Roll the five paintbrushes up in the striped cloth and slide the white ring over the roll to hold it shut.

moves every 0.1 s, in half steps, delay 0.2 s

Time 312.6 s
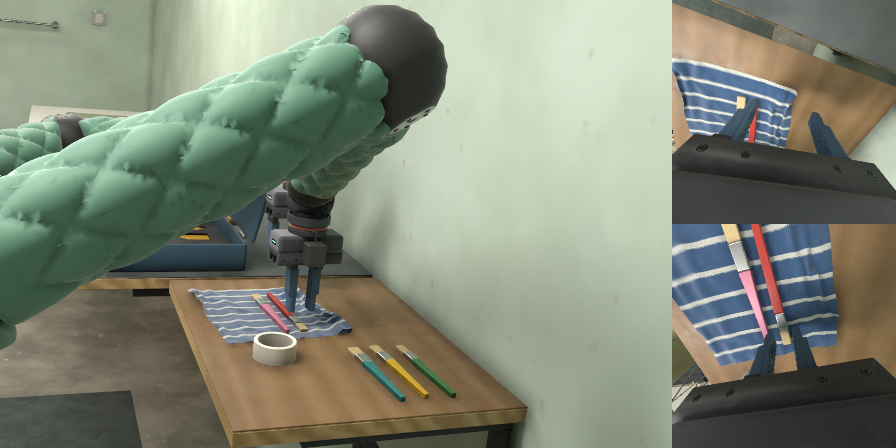C514 R495611545500600501591500542024e511507424 L490602586501600500591499541073e372561617

R571492447500502500500 L493506458500500500497
R573494446 L490508453
R571496447499502498500 L489512451500500500497
R571498447499502498500 L492516452500500500497e488510502
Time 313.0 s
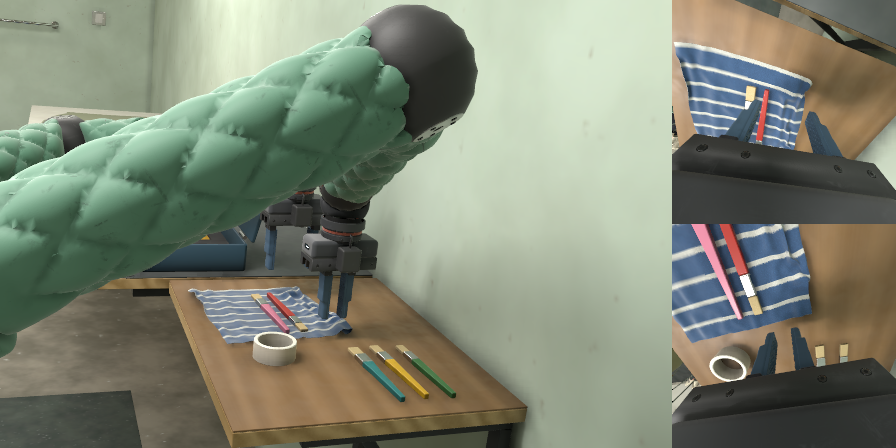C514 R510608534499600502591500540021e515507413 L488603578501600501591499541067e373562617

R574502447 L494518453500500500497
R576508451500502500505 L496518452
R577514453 L498522451498500501497
R571514456 L500520454498500501497
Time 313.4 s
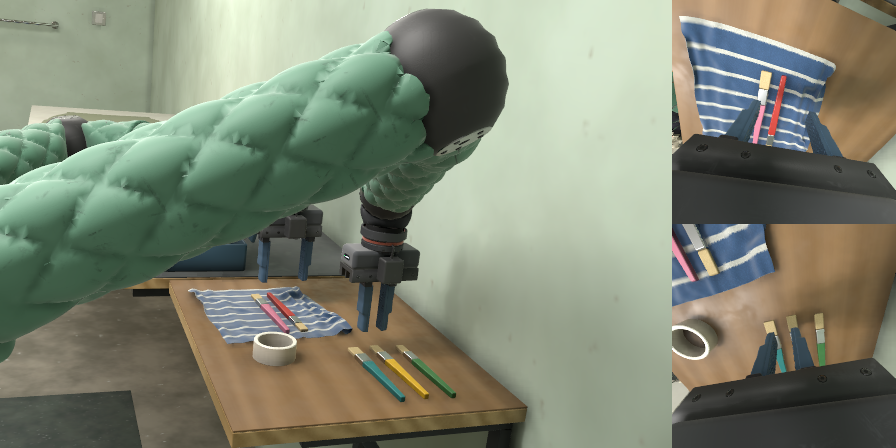C514 R523608525500600501592500539021e520508401 L486606569501600501591499541064e374562616

R568514457500500500497 L498522455
R553514468 L497520465500500500497
R537516480 L498518476
R519520489 L498516485500500500497
